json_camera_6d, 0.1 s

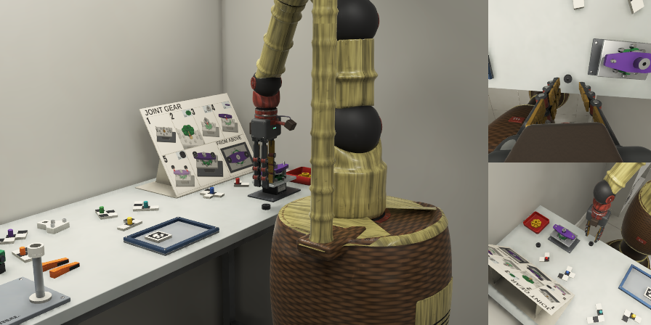R 64 45 1863, 1 97 25, 52 -22 83, 42. Camera 599, -1 -97 -25
{"arm": {"position": [0.064, 0.045, 1.863], "rotation": [-0.854, -0.124, 0.506, 0.521, -0.219, 0.825], "gripper": 0.042}}

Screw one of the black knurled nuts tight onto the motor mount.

{"arm": {"position": [0.063, 0.081, 1.867], "rotation": [-0.959, -0.063, 0.277, 0.284, -0.241, 0.928], "gripper": 0.042}}
